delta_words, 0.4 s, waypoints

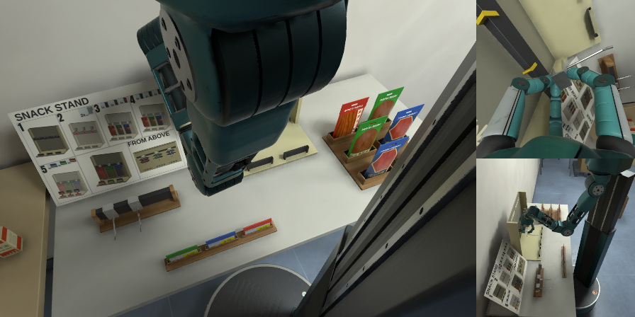R -126 497 610, -6 98 20, -65 11 -75, 14, tips 0 -8 150, 26 15 152, -6 3 150. Base. Camera 765, -3 79 62, 100 3 0

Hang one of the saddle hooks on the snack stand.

R left 2 up 12 away 45 cw 1 tipright 1 close 13t500505498i487493495m508495495 B500500500
